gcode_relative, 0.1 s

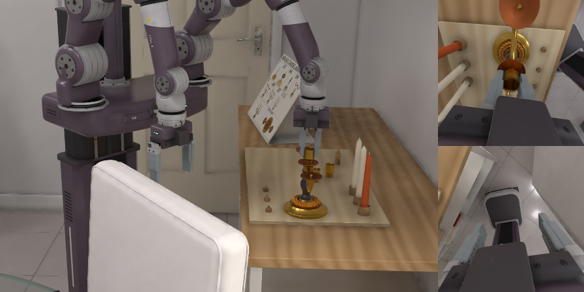R 327 -123 196, 0 0 -100, 0 -100 0, 94. L 450 268 188, 0 0 -100, -80 -59 0, 28. Base. Camera 1423 -1092 751, -66 68 -32, 71 70 2

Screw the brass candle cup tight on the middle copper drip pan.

T2 G91 G1 X0.1 Y0.1 Z0.0 A-0.3 B0.2 C-13.1 S0.0
